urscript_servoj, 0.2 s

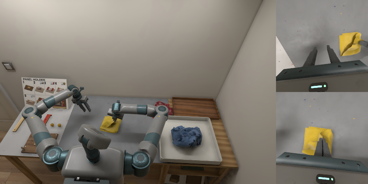R joints 83 23 -90 113 -114 80 -77, 590 -1 63, 29 16 -94, -17 -96 -22, 2. L joints 86 47 -86 91 -82 80 35, 655 258 92, 0 -26 -97, -13 -96 26, 44. Torso joints 649. Base. Camera -354 -232 1349, 71 2 -70, 5 -100 2
servoj([1.4511, 0.4095, -1.5782, 1.9647, -1.9940, 1.3939, -1.3495]) # right
rq_move(250) # right
servoj([1.4927, 0.8262, -1.5005, 1.5909, -1.4366, 1.4015, 0.6129]) # left
rq_move(167) # left
set_torso([0.649])
set_base([0.000, 0.000, 0.0000])

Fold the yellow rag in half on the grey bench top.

servoj([1.4251, 0.4666, -1.5933, 2.0995, -2.1171, 1.3870, -1.2609]) # right
rq_move(255) # right
